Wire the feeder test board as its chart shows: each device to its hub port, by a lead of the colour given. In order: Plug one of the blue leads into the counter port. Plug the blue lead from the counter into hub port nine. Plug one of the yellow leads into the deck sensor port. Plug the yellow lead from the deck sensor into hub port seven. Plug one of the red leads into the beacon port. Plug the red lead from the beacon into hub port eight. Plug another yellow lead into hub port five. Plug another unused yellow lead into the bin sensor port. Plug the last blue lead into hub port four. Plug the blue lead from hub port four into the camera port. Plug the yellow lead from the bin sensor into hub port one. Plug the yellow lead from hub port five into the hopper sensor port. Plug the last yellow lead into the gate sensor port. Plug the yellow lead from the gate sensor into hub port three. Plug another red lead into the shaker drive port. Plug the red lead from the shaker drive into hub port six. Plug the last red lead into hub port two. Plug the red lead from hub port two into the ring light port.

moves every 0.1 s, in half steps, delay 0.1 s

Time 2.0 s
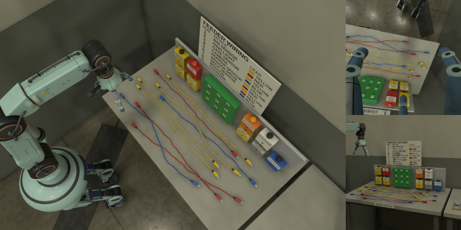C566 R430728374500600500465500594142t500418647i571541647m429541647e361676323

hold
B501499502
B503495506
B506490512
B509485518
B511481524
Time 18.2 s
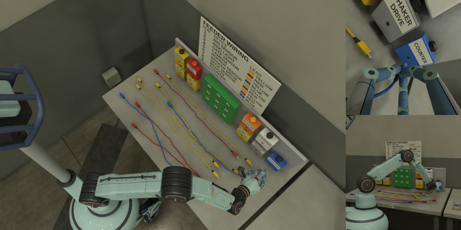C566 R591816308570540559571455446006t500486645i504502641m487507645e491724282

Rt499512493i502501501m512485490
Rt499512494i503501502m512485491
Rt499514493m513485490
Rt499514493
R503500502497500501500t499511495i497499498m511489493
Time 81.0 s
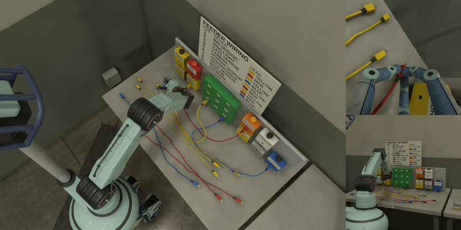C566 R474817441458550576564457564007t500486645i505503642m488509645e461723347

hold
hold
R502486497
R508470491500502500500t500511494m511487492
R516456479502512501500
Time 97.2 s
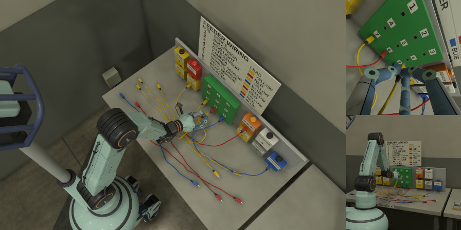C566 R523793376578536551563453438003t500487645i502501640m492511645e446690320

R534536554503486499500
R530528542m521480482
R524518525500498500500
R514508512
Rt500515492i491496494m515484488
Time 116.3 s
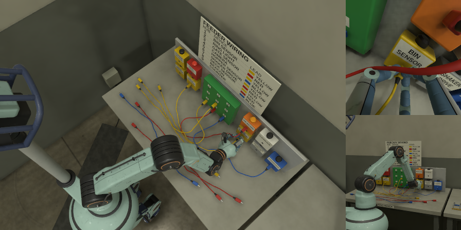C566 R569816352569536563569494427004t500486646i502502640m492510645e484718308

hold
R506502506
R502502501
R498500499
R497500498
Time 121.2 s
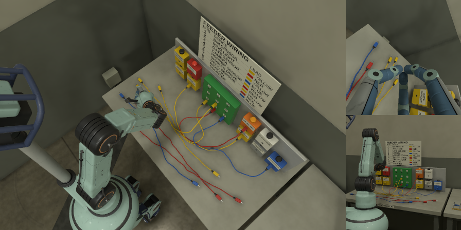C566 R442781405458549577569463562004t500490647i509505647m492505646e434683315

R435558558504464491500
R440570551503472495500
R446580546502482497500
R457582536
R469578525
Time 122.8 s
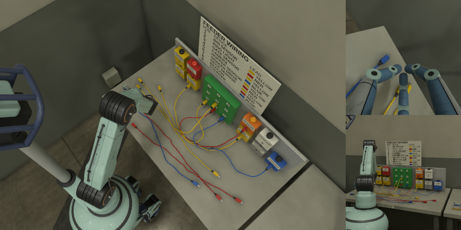C566 R418813423441550563546457578013t500484647i512507646m488507646e440704345

R457538503
R467550502
R477556502
R490548501
R496534499500502500500t500504500i497498500m503498500
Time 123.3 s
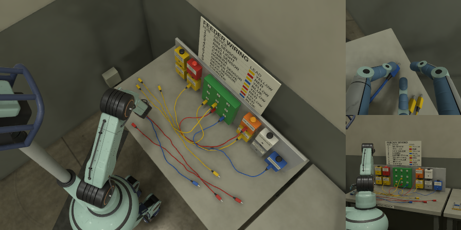C566 R410825424441550563547457577032t500476647i521512647m479512647e438711352

R498522499t500506498i493496497m507496497
R498512499t500505500i496498500m504498500
R499506502t500504500i497498500m503498500
R499504502m502499501
R500504500t500504498i495497498m504497498
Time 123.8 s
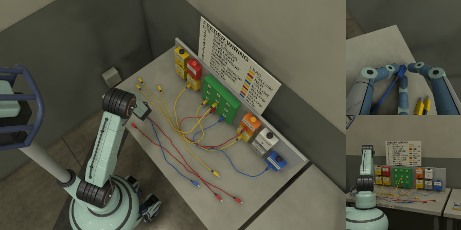C566 R409829424442550564547457577019t500483646i516509646m485509646e438715355

Rt500509496i488493494m511493494
Rt500515492i481489488m518488488
Rt500512495i488493493m513490492
R500496500t500509496i496498498m509491494
R501490498t500511495i494496496m512489492
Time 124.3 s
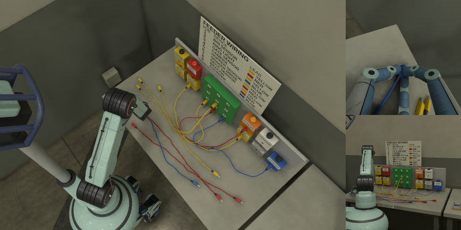C566 R409829424442550564547457577007t500486645i506503641m489509644e438716356

R501480498t500513493i491495494m514487490
R500468500
R500458500m514486490
R500454500i492496495
R500458500
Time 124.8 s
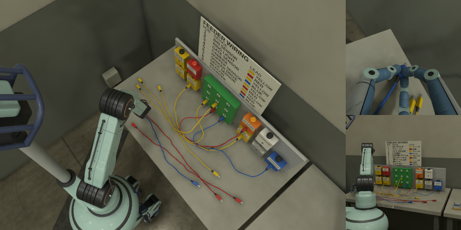C566 R409822423442550564547457577006t500486645i505503641m489509644e437711352

R500468500
R500482500
hold
Ri493496495m514485490
hold
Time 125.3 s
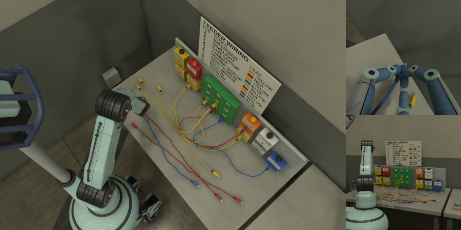C566 R409816423442550564547457577006t500486645i505503641m489509645e436705348

R502498501
R508486498
R518472495502502501500
R529464488502510501500i494497496m513484489
R540458483502520501500
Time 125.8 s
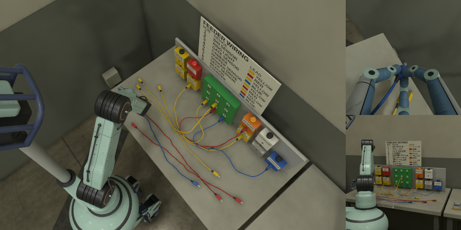C566 R412812423443550565549457576006t500486645i504502641m488508645e436703346

R549456480502528501500
R555456479502534501500
R562456479502538501500
R565458478502538501500t500515492i493496496m515483488
R569460476503538499500t499514492i494497497m513484489
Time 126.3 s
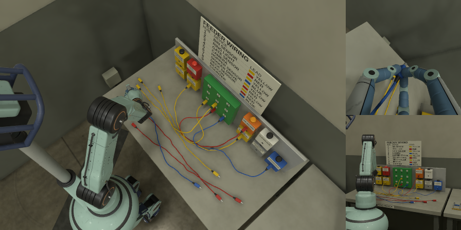C566 R427800418463548580569456558006t500486645i504502640m488508645e435693334

R571462473503538499500t499516491i492496495m516482487
R572466471504538501500t499518489i490494493m519481484
R572472471504538501500t499520488i488493491m521480482
R577474474503538499500
R580478474503538499500
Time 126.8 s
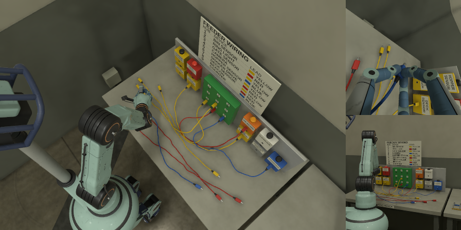C566 R447791410493545589585455529005t500486645i503502640m488508645e433685322

R581484472502538501500
R581488472503538499500i489494492
R580494474501538498500t499521487m521479481
R581498475501538498500
R580502476504538498500
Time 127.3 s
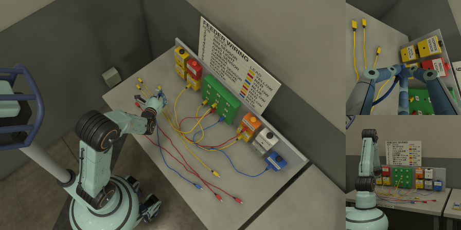C566 R470787403524543587589455498005t500486645i503502640m488508645e432683316

R579506478504538498500
R580510481501538498500
R581514482501538498500t499521487i490494493
R579516485502538497500
R577522489502540497500
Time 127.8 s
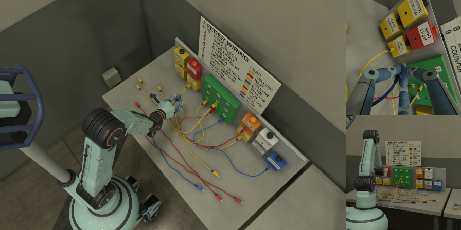C566 R493789397552541575583455467005t500487645i503502640m488508645e436685319

R577526496502538497500
R577530500501534498500t499521487i491495494
R575534509501522498500
R566534517
R550528519t499521487i492495494m522478480
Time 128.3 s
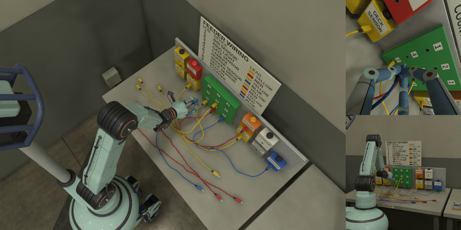C566 R514797396571539559570454446005t500487645i503502641m488508645e444693328

R531518518t499521486
R514508512t499521486
Rt499516491i499499499m516481486
Rt499514492i501500500m514481487
Rt499515491
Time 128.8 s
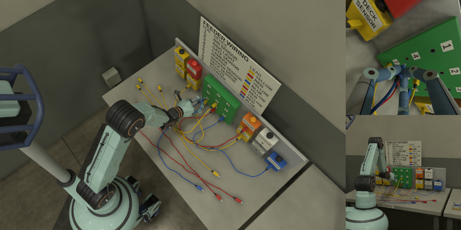C566 R520800399571539559570454445005t500486645i503502641m488508645e449699332

Rt499516491
R502500501t499516491
R509500511499502502500t499516491
R518500519t499516491m515481487
R515500517499502502500t499516491
R509500508t499516491
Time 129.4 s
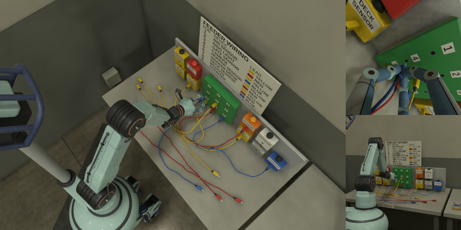C566 R522800401571540558570454445006t500486645i504502641m488508645e450699333

R508500506t498516491
R509500508t498516491
R511500509t498516491
R511500509t498516491
R512500510t498518490i498498499m518480484
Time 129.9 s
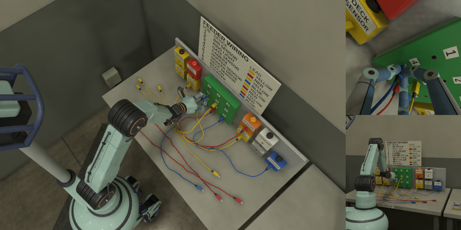C566 R524800403572540557570454445006t500486645i504502641m488508645e450701334

R514502512t498520488i495497498m520479482
R514502512t498522486i493496496m523478479
R516502513t498521487m521478481
R512502510t498520488m520479482
Rt498519488i494496496
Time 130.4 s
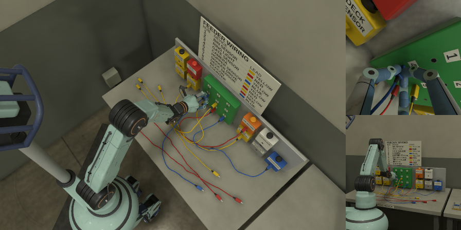C566 R526800405572540557570454445005t500487644i504502640m488508644e451702334

R504502505t498520489m520478482
R499500502t498520489
R497500501t498520489
R496500499t498521487i495496497
Rt498521487m520478481
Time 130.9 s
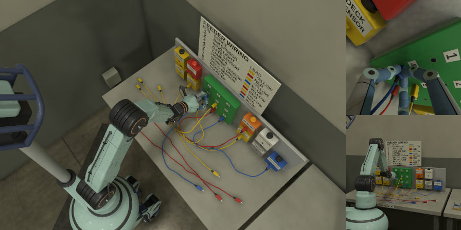C566 R526800404572540557570454445005t500486645i504502640m488508645e451701334

Rt498520488i498498499m518478483
Rt498522487i495497497m521477481
Rt498522486m521477480
Rt499517490i496498497m519485486
Rt500506497i499499499m506493496
Rt500499500i501500500m499500500
Rt500497500i503501500m497501500
R498500499t500497500
hold
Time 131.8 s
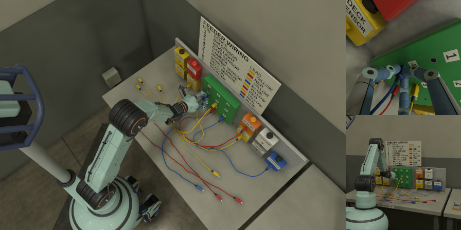C566 R525800404572540557570454445010t500484645i505503641m486510645e451701334

R499498497t500500499m500499500
R491494489t500501500
R480486480
R469480463500506500500
R462478446499514502500t500496500i507504502m497501500
R461482436499526502500t500494501i510506504m495502501
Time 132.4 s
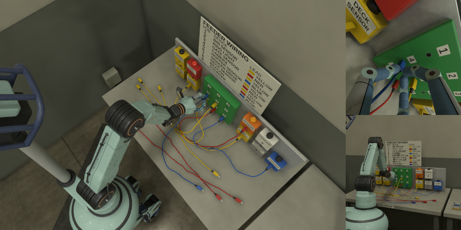C566 R521798400572540556569454444011t500484645i507503641m485510645e448697331

R463486432499534502500t500494501i511506504
R469492427498538503500t500496501i508505503m497501501
R475496421498538503500i505503502m498501501
R480502422498538503500
R483508421499538502500i502501501
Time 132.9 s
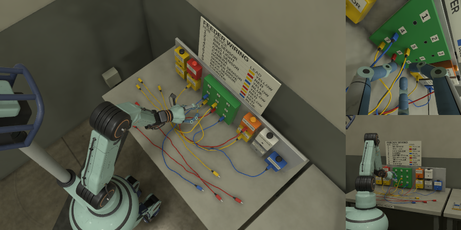C566 R513794380584542533551455427029t500477646i519511646m480512646e439690327

R482510419499540502500
R485510418498540503500
R486512416498538503500
R485514414499538502500
R487512415499540502500
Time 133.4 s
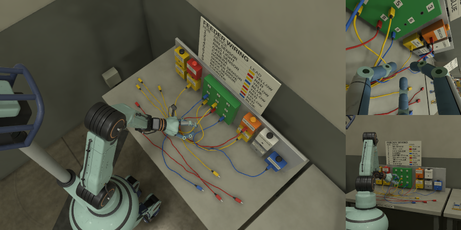C566 R508797357589545503525456414031t500476646i521512646m480512647e436688326

R486512412498540503500
R490512414501538503500
R492512413501540503500
R491512415501540503500
R490512417501538503500
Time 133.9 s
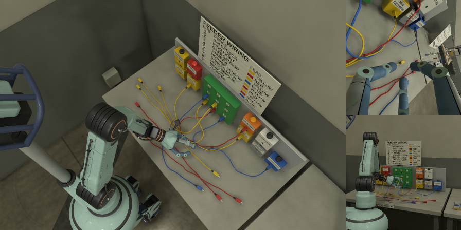C566 R505800333584547472495456410031t500476646i521512646m480512647e437689325

R490516417501538503500
R491518420501540503500
R493518423501538503500
R496520426501536503500
R500524431502526501500
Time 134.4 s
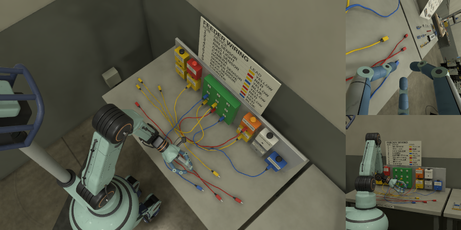C566 R502804310568549446466457417031t500476646i521512646m480512647e442690324

R504530433500514500500
R508530452
R509524472500502500500
R507512490
R502504497
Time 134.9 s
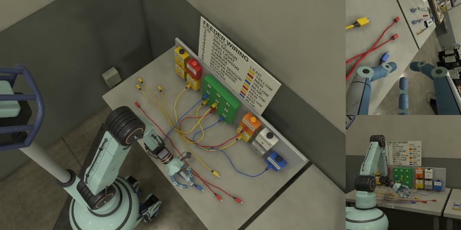C566 R503811295561550438455457422031t500476646i521512646m480512647e451695324

hold
hold
R512504501
R526512500
R540526498499498502500
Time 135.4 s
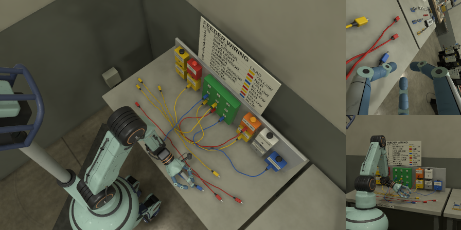C566 R504812295561550438455457422031t500476646i521512646m480512647e452696324

R544538498
R535552497500498500500
R524558497
R512550496
R504536498t500504500i497498500m503498500
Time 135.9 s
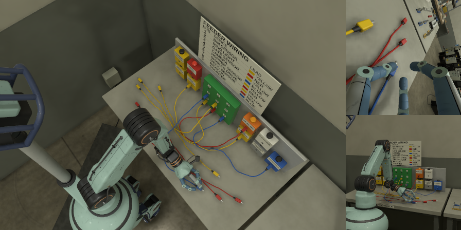C566 R514823294561550438456456422031t500476646i521512646m480512647e464706327

R500520500t500505498i493496497m508495497
R499510502t500503500i496498500m504497500
R500506500t500503501i497499501m503498501
R498506499i498499501
Rt500501500i497498499m504498499
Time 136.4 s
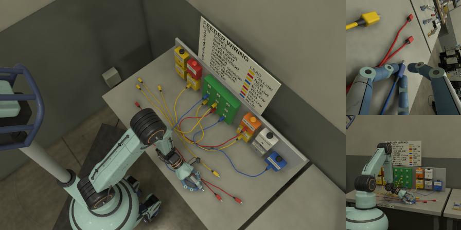C566 R514829294561550439456457421021t500481646i516509646m485509646e467711329

Rt500507497i489494495m511493494
Rt500511495i486492492m515490491
Rt500515492i482490489m520487487
Ri488493492
R500498500t500515492i488493492m518487487
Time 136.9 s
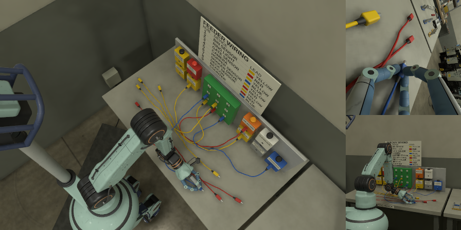C566 R514829294561550439456457421007t500485645i505504642m490508645e467711330

R500496500t500518490i485491488m522484483
R500488500t500516492i487492491m520486486
R501474498
R501462498
R500454500
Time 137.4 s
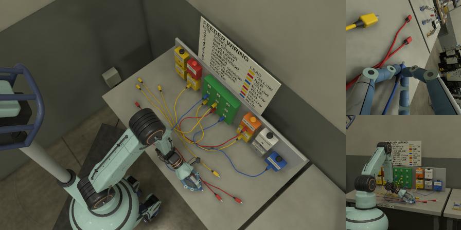C566 R514826294561550439456457421006t500485645i504503641m490509645e466709328

R500452500
R500462500
R500476500
R500490500
hold
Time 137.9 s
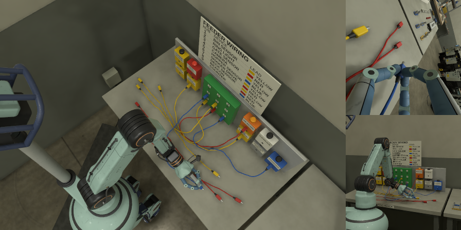C566 R514816294561550439457457421006t500485645i504503641m491509645e459700323

hold
R505486503
R512472508500496500500
R518464509498488499500
R521464509498478496500
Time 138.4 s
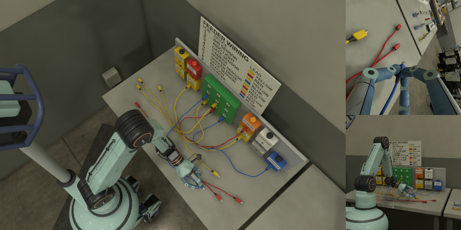C566 R515813294562550439457457421006t500485645i504503641m491509645e457697322

R527462510498470496500
R530460513498466496500
R533458515498464496500
R536460514498464496500
R541462518498464496500
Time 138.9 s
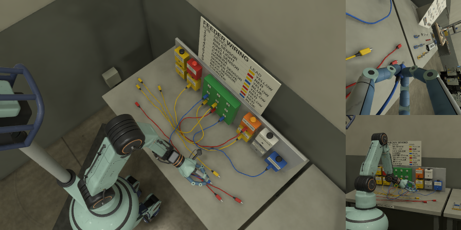C566 R523802298577547457479456413005t500485645i504503641m491509645e451690314

R544464520499462497500t500518490i487492490m520484484
R544464520501464496500t500520489i485491488m523483482
R543464519501464496500t500522487i482489485m525481479
R544466520501464496500t500523486i481488484m526481478
R546468521501464496500
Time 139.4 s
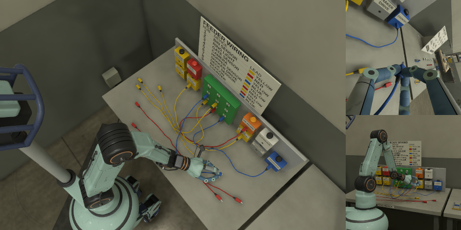C566 R535792304589544485507455411005t500485645i503503641m491509645e447685305

R551472521501462496500
R553476521501462496500
R553480521501464496500
R555482522501464496500
R554486524501464496500
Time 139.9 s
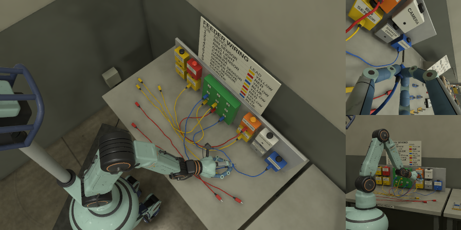C566 R549785311590540515534454418004t500486645i503502641m492509645e449684299

R551490524503464495500
R553494525503462495500
R554498526502462497500
R554506526502464497500m525480478
R555512529504466498500
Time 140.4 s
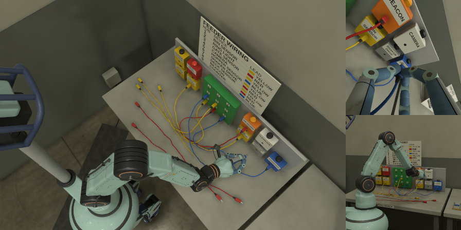C566 R564782319580536547560453435004t500486645i503502641m492509645e463692293

R554516534504476498500
R552520537501488498500
R539518531
R528514523
R514506512t500521487i485491487m522480481
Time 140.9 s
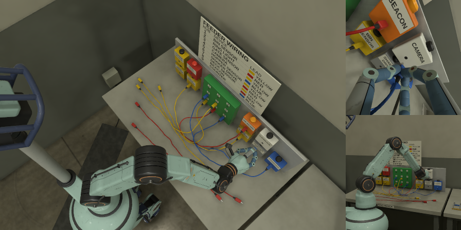C566 R576787327573535559568453444004t500485645i503502641m492509645e472700293

Rt500516491i491494493m516483487
hold
hold
R505500503504504498500
R509500508505510496500
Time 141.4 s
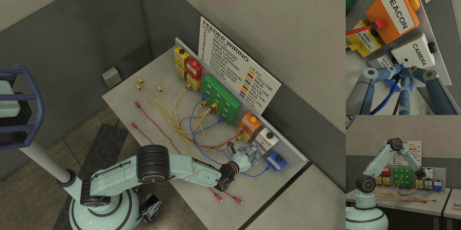C566 R578787329573535559568453444004t500485645i503502641m492509645e474701294

R509502511504512493500
R509502511503512495500
R508502506502508497500
R507500504
R508500506
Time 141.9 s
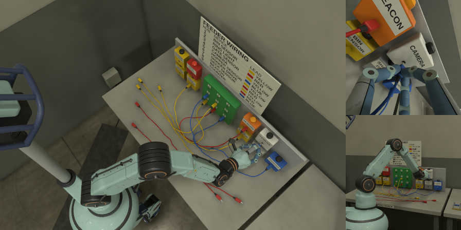C566 R580787331579529554561452436004t500485645i503502641m492509645e475703297

R510500507
R510500507t500517491m516482487
R511500509
R512500510t500519489i488492490m519480483
R514500512t500522487i486491488m521479480
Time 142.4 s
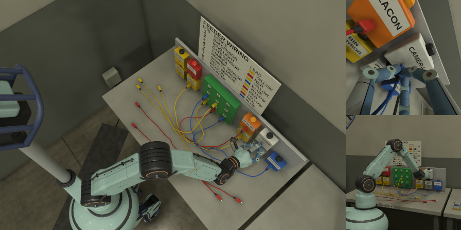C566 R582787332579529553560452436004t500485645i503502641m491509645e475704298

R514502512t500524485i483490486m524478477
R516502513i484490486
hold
Ri484490487
R504500505t500523486i483490485m526482478
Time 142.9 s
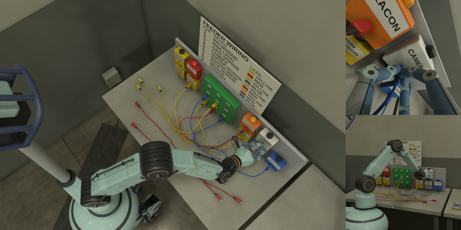C566 R584787333579529553560452436003t500486645i502502640m491508645e476705298

R500500500
R498498499
R497498498
Rt500520488i485491487m523482481
Rt500521487i483490485m524481479
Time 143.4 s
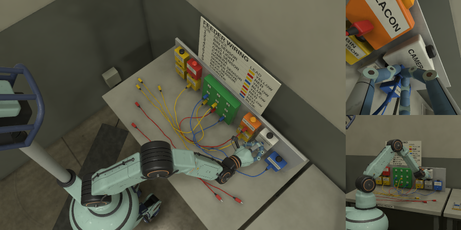C566 R584787333579529553560452436004t500486645i502502640m492509645e476704298

Rt500523486i482489484m525480477
hold
Rt500517490i486492488m520485484
Rt500506497i495497497m507494496
R497498498t500499500i501501500m499500500
Rt500497500i503502500m497501500
Ri503502500m498501499
hold
Rt500499500m499500500
hold
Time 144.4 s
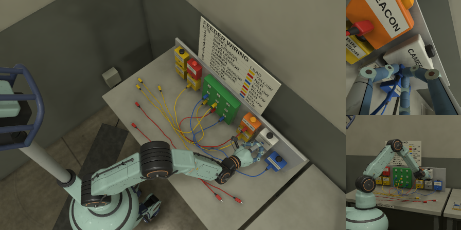C566 R583787333579529553560452436011t500482645i506504641m489511645e476704298

R497500501t500501500
R486492493t500501500i504502502m498501501
R472484488500498500500t500502501i505503506m500496502
R447474494499494502500t500502501i505502505m496498501
R429472506499488502500t500503501i502500503
R417480524498478503500t500504501i498499501
